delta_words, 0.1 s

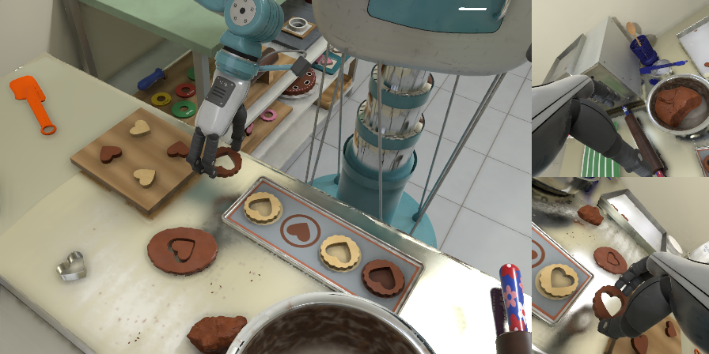R -53 570 540, 0 100 -1, -57 -1 -82, 51, tips 15 11 124, 21 78 125, 4 77 125. L 224 232 295, 0 100 0, 21 0 98, 96, tips 15 12 123, 21 -106 124, 4 -106 125. Base. Camera 640, 2 75 66, 100 -3 0

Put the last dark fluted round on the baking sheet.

R right 39 near 30 cw 5 close 15t501511499i499493499m500496499 L right 0
